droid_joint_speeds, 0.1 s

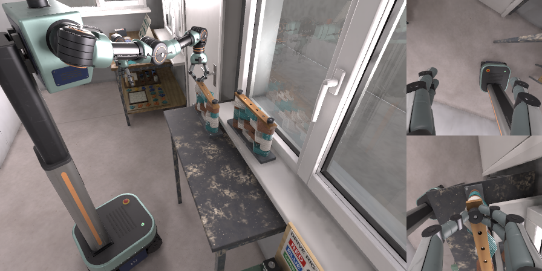R joints 66 -15 27 -6 -94 44, 677 -75 199, 0 0 -100, 86 -51 0, 17, tips 0 -17 145, 12 16 146, -12 18 147. L joints 5 23 112 25 -115 99, 424 328 123, 0 0 -100, 0 -100 0, 126, tips 0 75 145, 12 -74 147, -12 -74 147. Torso joints 892. Base. Camera -112 -1030 782, 51 59 -62, 76 -65 0

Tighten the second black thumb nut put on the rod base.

[-0.02, -0.01, 0.05, -0.01, -0.03, 0.25, 0.98, 0.000, 0.000, 0.000, 0.000, 0.000, 0.000, 0.000, 0.000, 0.000, 0.00, 0.00, 0.01, 0.00, 0.00, 0.00, 0.00, 0.000, 0.000, 0.000, 0.000, 0.000, 0.000, 0.000, 0.000, 0.000, 0.000, 0.000, 0.000, 0.00]
